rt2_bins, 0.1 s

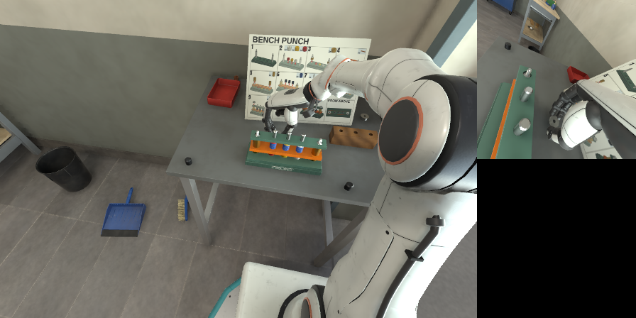R 615 144 34, 0 0 -100, 47 88 0, 23, tips 21 43 176, 33 87 178, 9 88 178, -14 59 80, -31 59 73. Base. Camera 16 171 597, 62 12 -78, 19 -98 0

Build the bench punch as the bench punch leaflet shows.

0 128 128 135 128 128 128 240 128 128 128 128 128 128 128 128 128 128 128 128 128 128 128 128 128 128
